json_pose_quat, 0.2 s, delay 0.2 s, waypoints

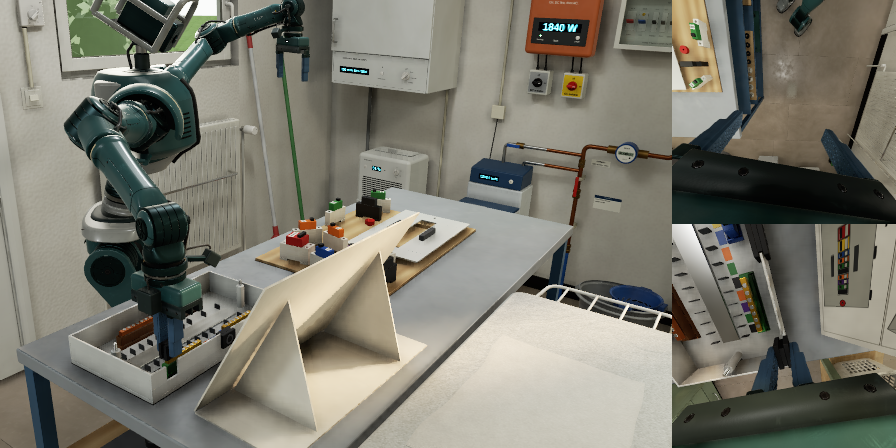R 143 -782 89, 0 0 -100, 74 -67 0, 17. L 447 343 392, 0 0 -100, -57 82 0, 110. Base. Camera 249 -1694 624, 16 93 -34, 99 -16 4
{"right": {"position": [0.143, -0.782, 0.089], "rotation": [0.001, -0.914, -0.407, 0.001], "gripper": 0.017}, "left": {"position": [0.447, 0.343, 0.392], "rotation": [0.001, 0.301, -0.954, 0.002], "gripper": 0.110}, "base": [0.000, 0.000, 0.000]}

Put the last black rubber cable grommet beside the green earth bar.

{"right": {"position": [0.143, -0.781, 0.076], "gripper": 0.008}, "left": {"position": [0.447, 0.342, 0.392], "rotation": [0.001, 0.299, -0.954, -0.001]}}
